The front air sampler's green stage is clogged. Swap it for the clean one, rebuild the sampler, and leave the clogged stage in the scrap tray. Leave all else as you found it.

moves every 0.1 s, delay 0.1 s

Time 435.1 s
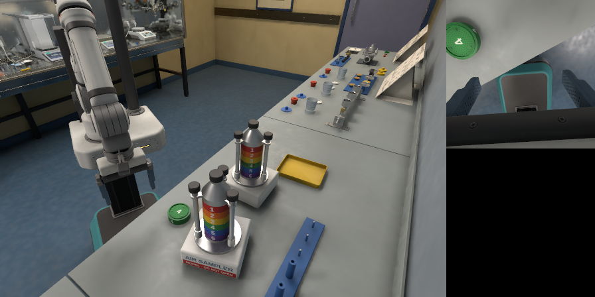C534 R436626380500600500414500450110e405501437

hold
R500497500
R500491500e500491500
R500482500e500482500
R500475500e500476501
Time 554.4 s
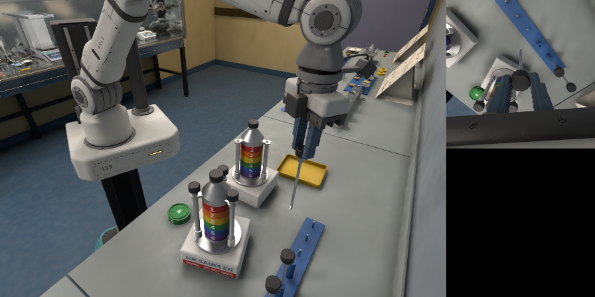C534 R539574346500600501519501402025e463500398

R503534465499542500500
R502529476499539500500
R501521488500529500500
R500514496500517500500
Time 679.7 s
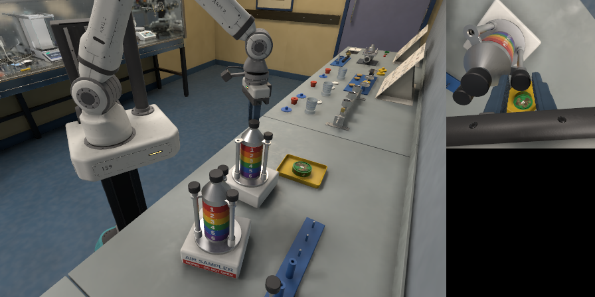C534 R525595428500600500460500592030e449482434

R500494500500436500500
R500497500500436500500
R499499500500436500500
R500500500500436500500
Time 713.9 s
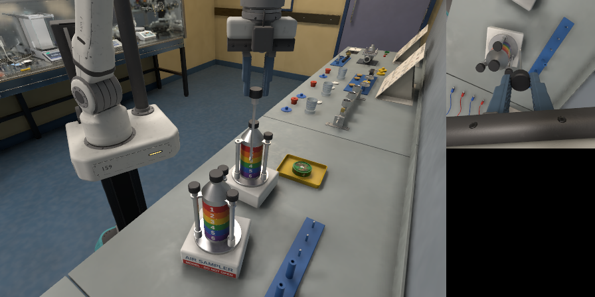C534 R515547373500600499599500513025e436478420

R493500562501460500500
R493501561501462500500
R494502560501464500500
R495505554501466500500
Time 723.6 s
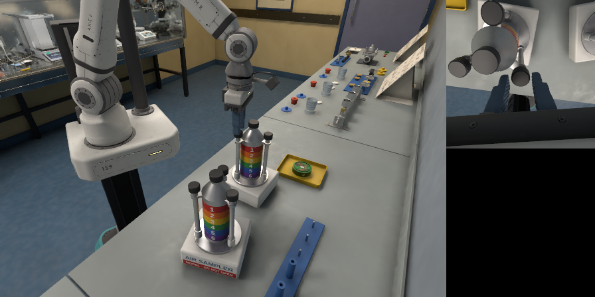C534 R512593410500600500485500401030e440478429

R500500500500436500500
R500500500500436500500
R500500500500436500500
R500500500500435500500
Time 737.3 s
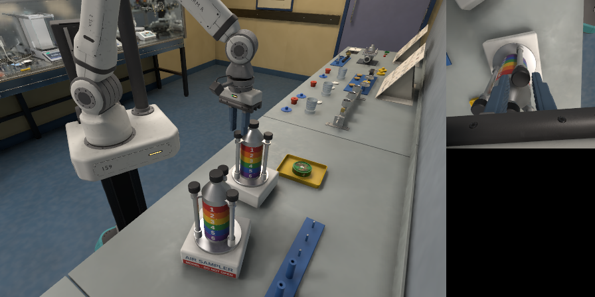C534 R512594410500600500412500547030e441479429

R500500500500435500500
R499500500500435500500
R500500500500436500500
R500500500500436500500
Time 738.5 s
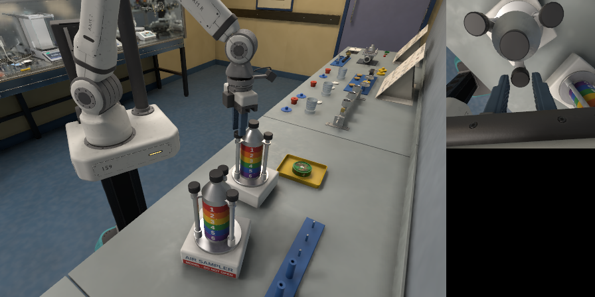C534 R512594410500600500560500420030e440478429

R500499500500436500500
R500499500500436500500
R500500500500435500500
R500503500500435499500
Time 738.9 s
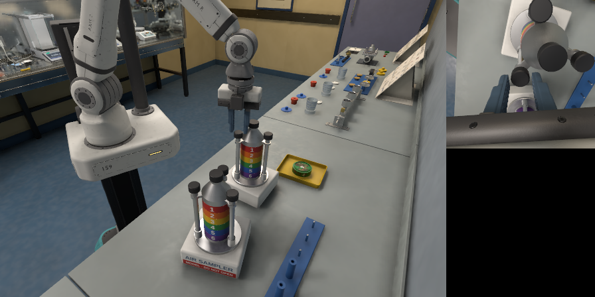C534 R512593410500600500600500496030e440479429

R500506500500436499500
R499508500500436500500
R500508500500441500500
R500506500500463500500
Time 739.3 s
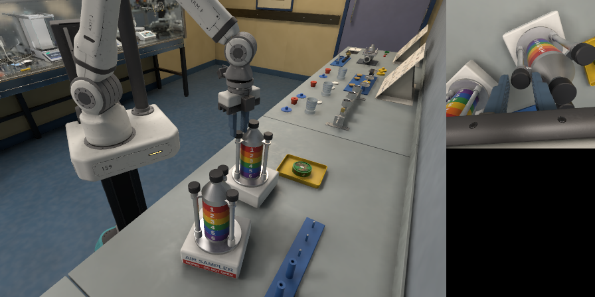C534 R512596410500600500565500576030e442479428

R500502500500486500500
R500500500
hold
R500500500500500500492
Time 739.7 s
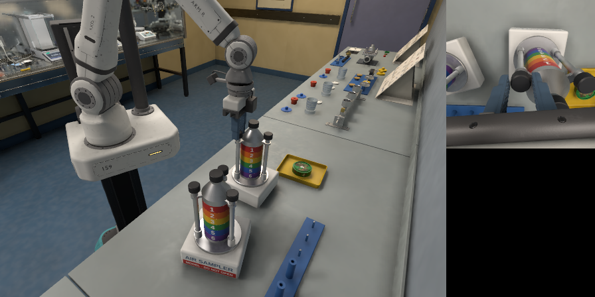C534 R512597410500600500547500588030e442479428

hold
hold
R500500500500500500494
hold
R500500500500516500500
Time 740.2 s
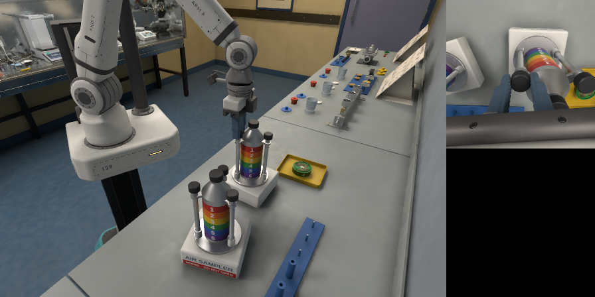C534 R512597410500600500547500588025e443479428

R500500500500540500500
R500500500500558500500
R500500500500563500500
R500500500500564500500
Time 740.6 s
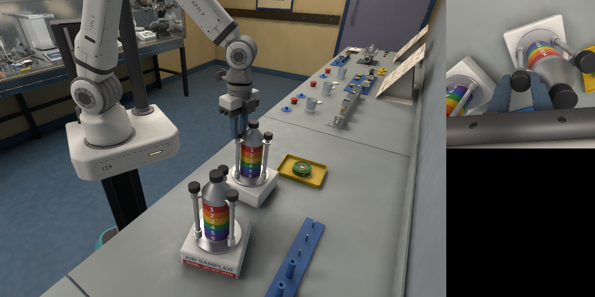C534 R512597410500600500587500549025e442479428

R500500500500565500500
R500500500500565500500
R500500500500564500500
R500500500500564500500
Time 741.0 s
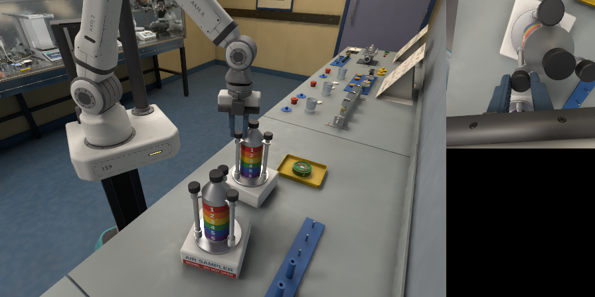C534 R512597410500600500593500462025e442479428

R500500500500564500500
R500500500500565500500
R500500500500565500500
R501500500500564500500
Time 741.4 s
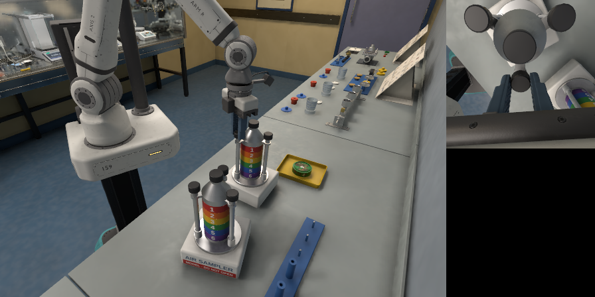C534 R512597410500600500528500404025e442479428

R501500500500564500500
R501500500500565500500
R501500500500565500500
R500500500500564500500
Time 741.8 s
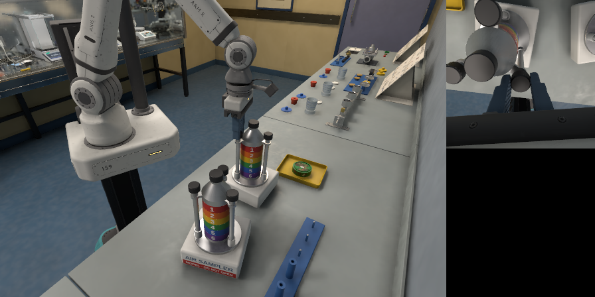C534 R512597410500600499442500418025e442479428

R500500500500564500500
R500500500500564500500
R500500500501565500500
R500500500501565500500
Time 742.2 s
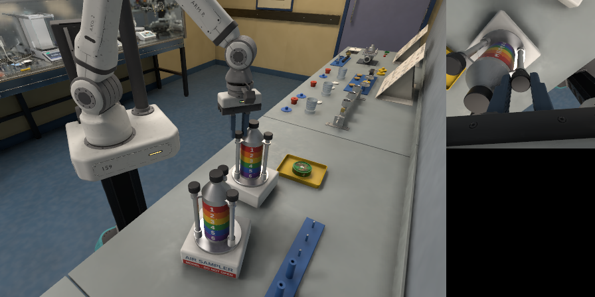C534 R512597411500600499400500494025e442479428

R500500500500564500500
R500500500500564501500
R500500500500564501500
R500500500500565500500
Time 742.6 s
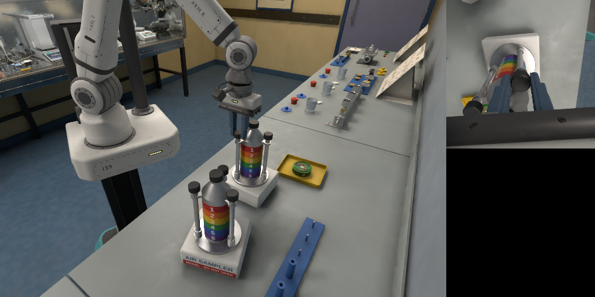C534 R512597410500600500433500574025e443479428

R500500500500565500500
R500500500500549500500
R500500500500524500500
hold
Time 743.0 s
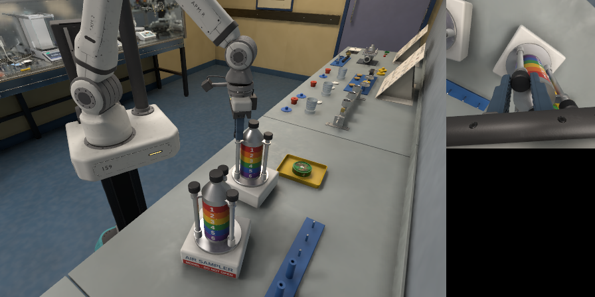C534 R512597410500600500503500600025e443479428

R500500500500501500500
hold
hold
R500500500500500500515
R500500500500500500505
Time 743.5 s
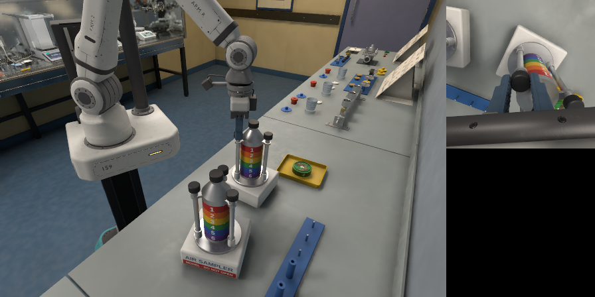C534 R512597410500600500505500600025e443479428

hold
hold
R500499500500495500500
R500495500500476500500
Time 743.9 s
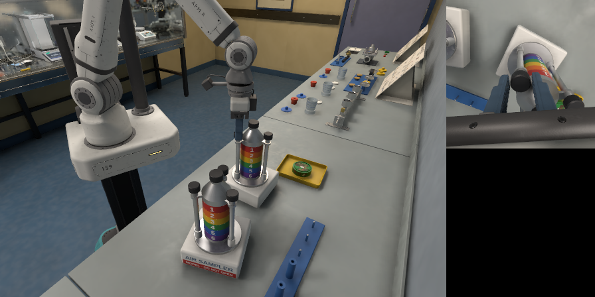C534 R512597410500600500503500600030e443479428

R500492500500456500500
R499491500500446500500
R500492500500444500500
R500495500500443500500
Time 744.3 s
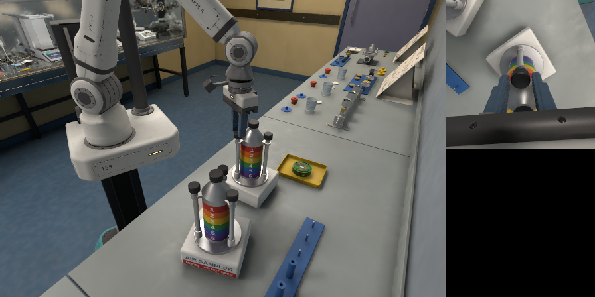C534 R512594410500600500440500580030e441479429

R500498500500443500500
R500500500500444500500
R500500500500444500500
R500500500500444500500
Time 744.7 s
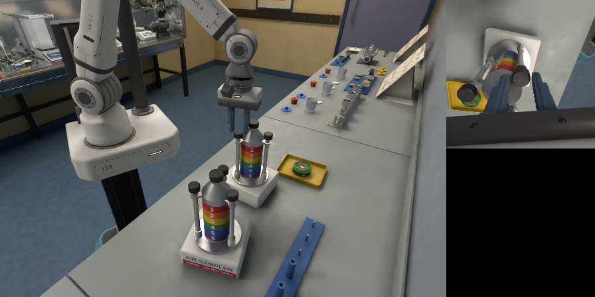C534 R512594410500600500401500513030e440478429

R500500500500443500500
R500500500500443500500
R500501500500444500500
R499503500500444500500
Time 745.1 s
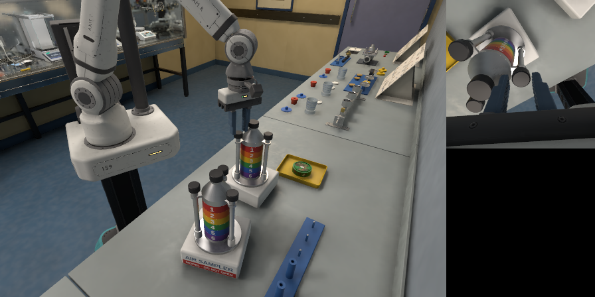C534 R512594410500600500421500439030e440479429

R499506500500444500500
R500508500500444500500
R501508500500449500500
R500505500500467500500
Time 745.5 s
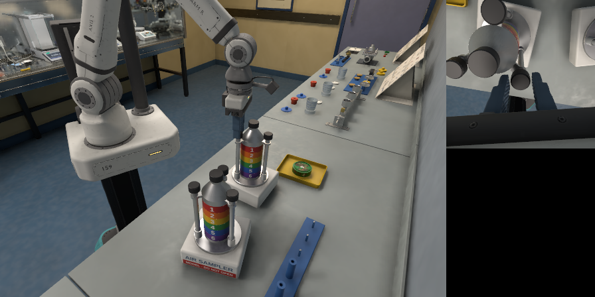C534 R512597410500600500485500401030e442479428

hold
hold
R500500500
R500500500500500500490
R500500500
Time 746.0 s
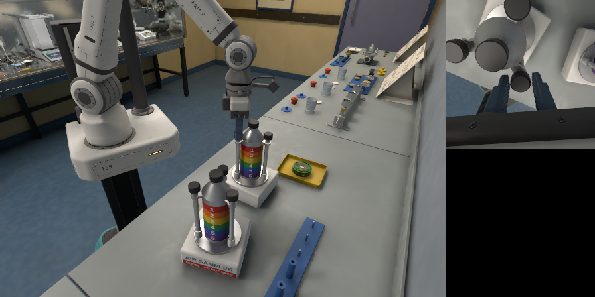C534 R512597410500600500497500400030e442479428

hold
hold
hold
R500500500500514500500
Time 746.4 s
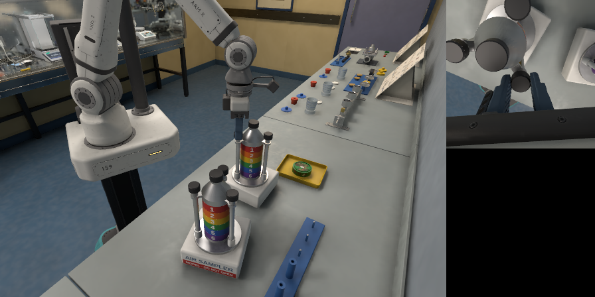C534 R512597410500600500497500400025e442479428

R500500500500535501492
R500500500500551501500
R500500500500556500500
R500500500500556500500
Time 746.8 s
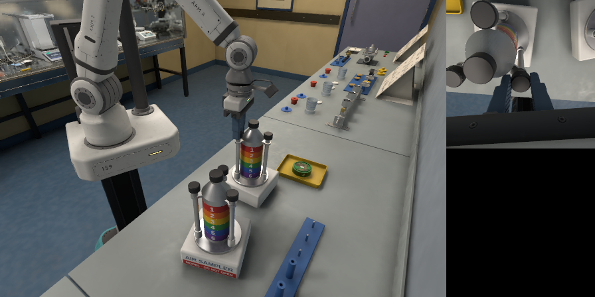C534 R512597410500600500441500419024e443479428

R500500500500556500500
R500500500500557500500
R500500500500557500500
R500500500500557501500
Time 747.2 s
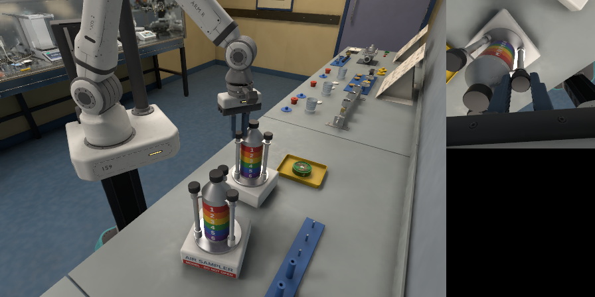C534 R512597410500600500401500485024e442479428

R500500500500557501500
R500500500500557501500
R500500500500557500500
R500500500500557500500
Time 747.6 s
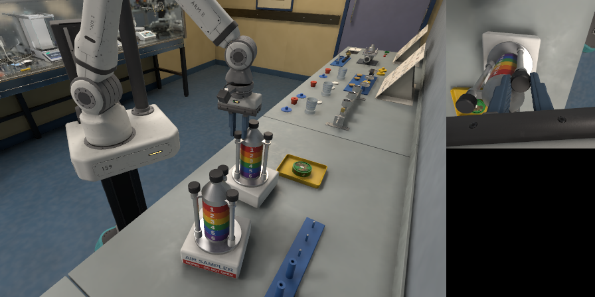C534 R512597410500600500419500559024e443479428

R500500500500557500500
R500500500500557501500
R500500500500557501500
R500500500500544500500
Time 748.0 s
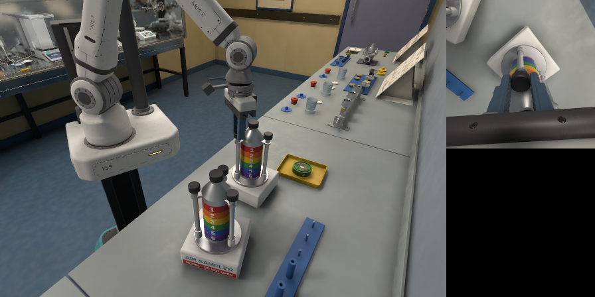C534 R512597410500600500485500599024e443479428

R500500500500523500500
hold
hold
R500500500500501500514
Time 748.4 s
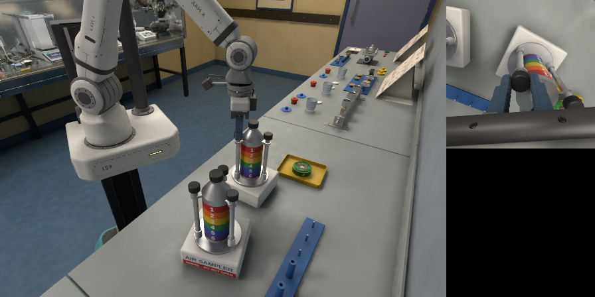C534 R512597410500600500504500600024e443479428

R500500500500501500505
hold
R500494500
R500484500
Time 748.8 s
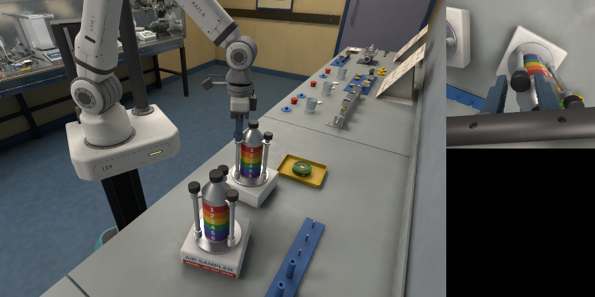C534 R512597410500600500505500600029e442479428

R498476499501497498500
R494474497502494496500
R487480493504486492500
R481489489506476486500
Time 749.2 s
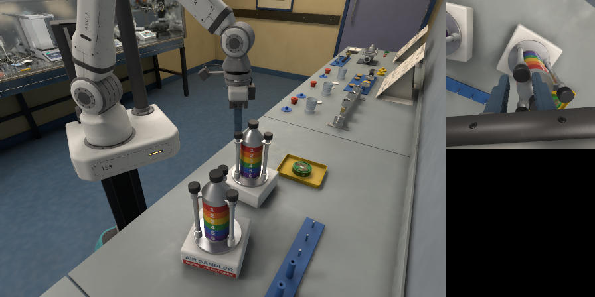C534 R510588409505600503496497600029e433476429

R479497487506471481500
R481502488504471480500
R486507491503475481500
R494516497504483482500
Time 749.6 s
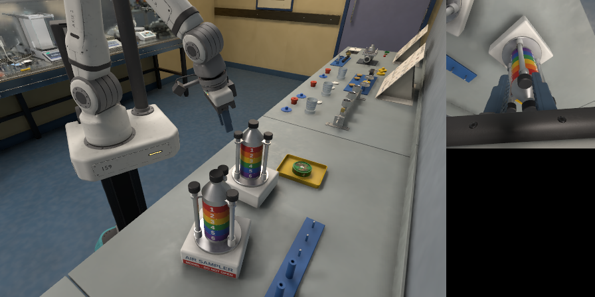C534 R502588405528595516457497590029e422474429

R502525501505492484500
R509531504505497488500
R512531506504499492500
R511524506
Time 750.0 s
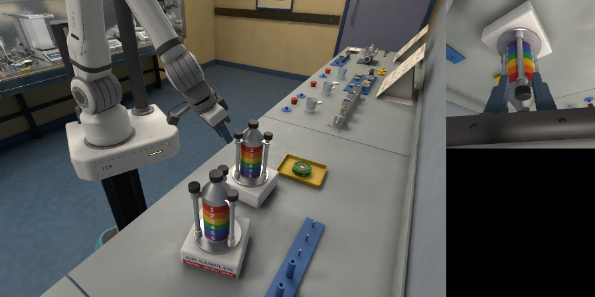C534 R505599406542587525450499587029e430476422

R507516505
hold
R501502501
hold
